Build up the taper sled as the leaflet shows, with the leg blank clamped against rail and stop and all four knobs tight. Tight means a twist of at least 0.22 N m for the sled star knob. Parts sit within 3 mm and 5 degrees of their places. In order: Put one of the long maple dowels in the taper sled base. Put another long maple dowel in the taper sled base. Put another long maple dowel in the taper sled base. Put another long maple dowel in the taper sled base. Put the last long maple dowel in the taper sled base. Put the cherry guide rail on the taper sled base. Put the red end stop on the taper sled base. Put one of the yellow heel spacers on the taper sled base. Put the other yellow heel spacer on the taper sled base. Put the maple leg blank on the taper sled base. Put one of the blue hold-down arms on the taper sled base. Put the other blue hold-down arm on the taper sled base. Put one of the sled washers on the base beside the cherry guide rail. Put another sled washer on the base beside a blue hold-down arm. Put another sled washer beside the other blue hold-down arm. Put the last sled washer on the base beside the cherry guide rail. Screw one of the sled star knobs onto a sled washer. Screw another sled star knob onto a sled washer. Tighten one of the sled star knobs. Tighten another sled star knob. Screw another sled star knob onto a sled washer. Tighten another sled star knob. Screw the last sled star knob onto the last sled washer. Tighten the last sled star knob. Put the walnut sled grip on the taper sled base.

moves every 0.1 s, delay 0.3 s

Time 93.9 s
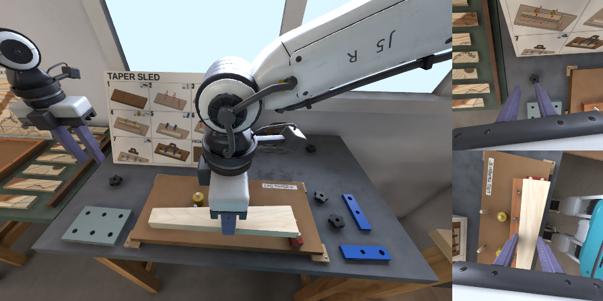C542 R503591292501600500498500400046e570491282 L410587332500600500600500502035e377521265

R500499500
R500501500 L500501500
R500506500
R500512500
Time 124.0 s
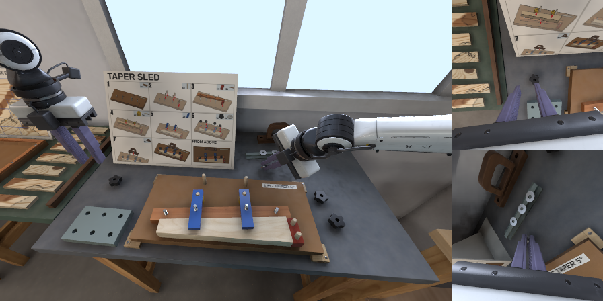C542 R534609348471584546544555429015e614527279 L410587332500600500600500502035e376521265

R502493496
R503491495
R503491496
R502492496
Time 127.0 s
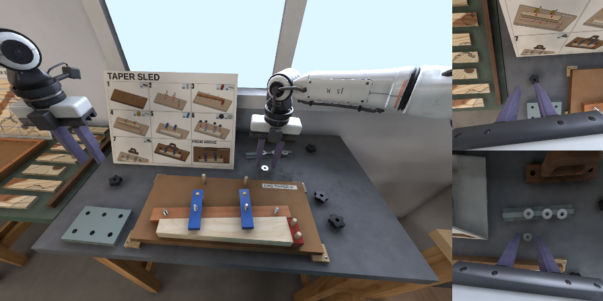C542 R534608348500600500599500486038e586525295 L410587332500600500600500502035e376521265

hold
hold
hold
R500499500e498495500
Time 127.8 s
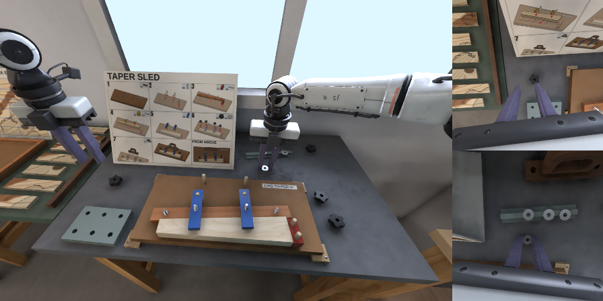C542 R534612348500600500599500486021e585527295 L410587332500600500600500502035e376521265

hold
hold
R493484495
R483471489500499500500
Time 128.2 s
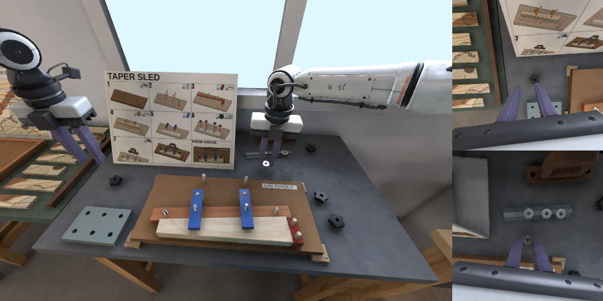C542 R534607348500600500599500486021e585524295 L410587332500600500600500502035e376521265

R471473481500498499500
R461483474500497499500
R456489472500497500500
R456492471499497501500
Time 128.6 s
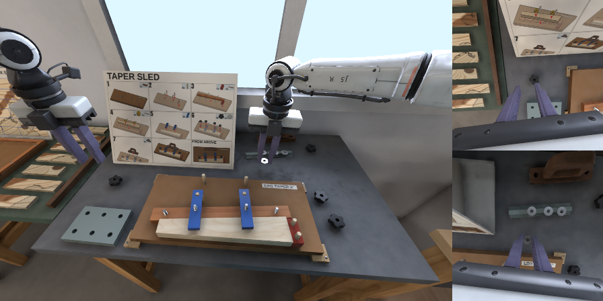C542 R531600345500600500599500487021e584520294 L410587332500600500600500502035e376521265

R456492471499497501500e475490501
R456493471500497500500
R456493471500497500500
R456493470
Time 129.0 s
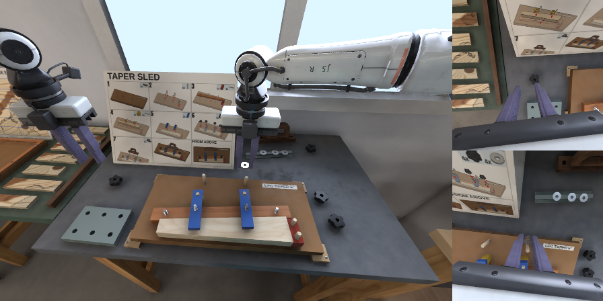C542 R513594333500600500600500491021e576516295 L410587332500600500600500502035e376521265

R456493471500498501500
R455493471500497501500
R456493471500497500500
R457494472500497500500e463495492
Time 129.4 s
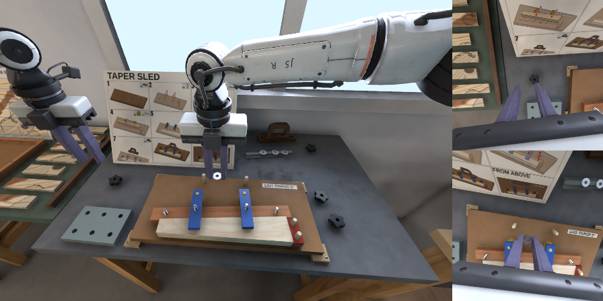C542 R493591320501600500600499495021e562512295 L410587332500600500600500502035e377521265

R463501475500497501500
R470509480500498501500
R482517488
R491520495
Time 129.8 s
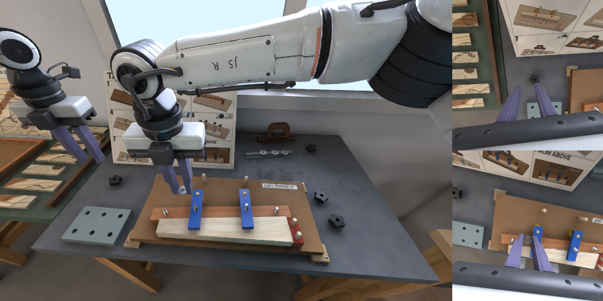C542 R474588307501600500600499499021e546510292 L410587332500600500600500502035e377521265

R497513499
R500504500
hold
hold
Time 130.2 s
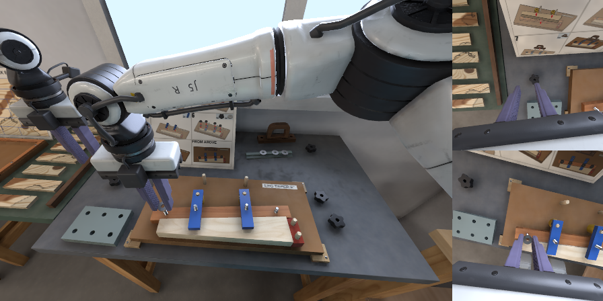C542 R465594301500600500600500501021e538513291 L410587332500600500600500502035e377521265

R500504500500499500500
R500507501
R500508500
R500508500
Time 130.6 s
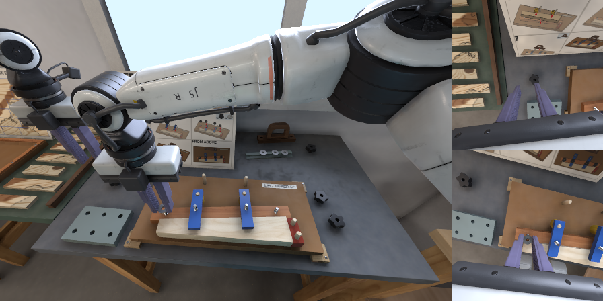C542 R465595301500600500600500501021e538514291 L410587332500600500600500502035e376521265

R500510500
R500510500
R500506500
R500502500
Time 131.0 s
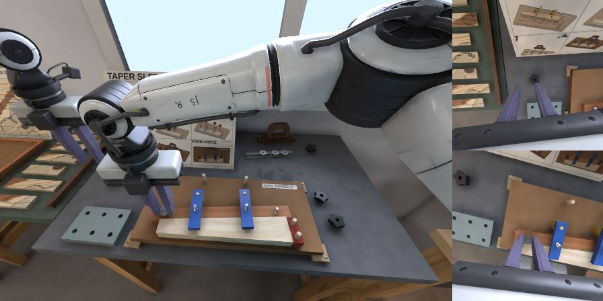C542 R465599301500600500600500502021e538516292 L410587332500600500600500502035e376521265

hold
hold
R500500500500500500514
R500500500500500500510
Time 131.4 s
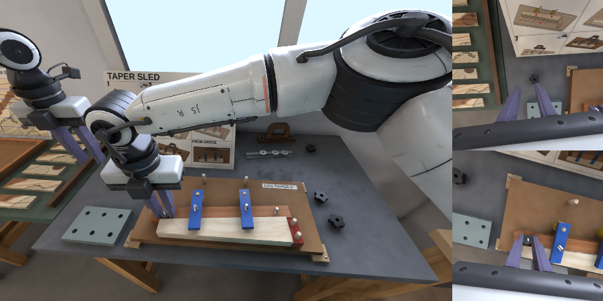C542 R465602301500600500600500502021e537517292 L410587332500600500600500502035e376521265

hold
hold
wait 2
R503491502500502500507
R508476507500505500500
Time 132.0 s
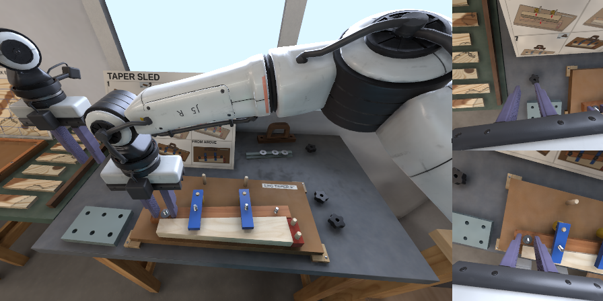C542 R465602301500600500600500502031e537517292 L410587332500600500600500502035e376521265

R518473516500511500500
R530483527500519500500
R538492534499524500500e530492504
R541495536499525500500e530493503
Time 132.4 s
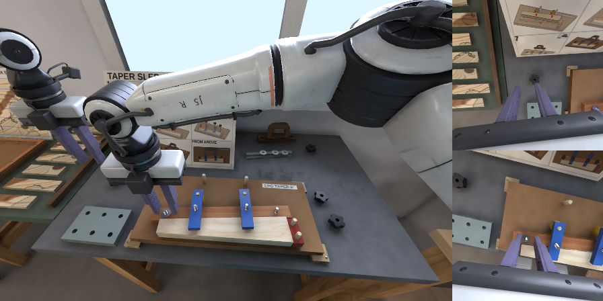C542 R466597303500600500600500499031e539515292 L410587332500600500600500502035e377521265

R540495536500525500500
R540496535500525499500
R540496536500525499500
R541496536500525500500
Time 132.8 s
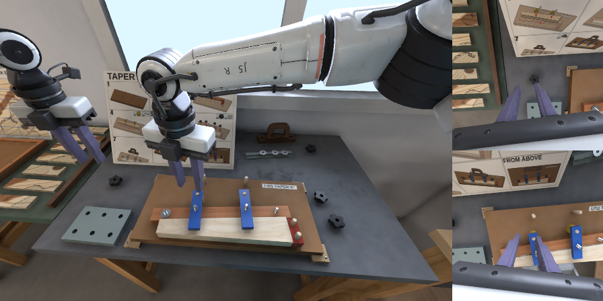C542 R481592316500600500594500466038e552511294 L410587332500600500600500502035e376521265

R541495535500525500500
R540495535500525499500
R540495536501525499500
R540496536501525499500
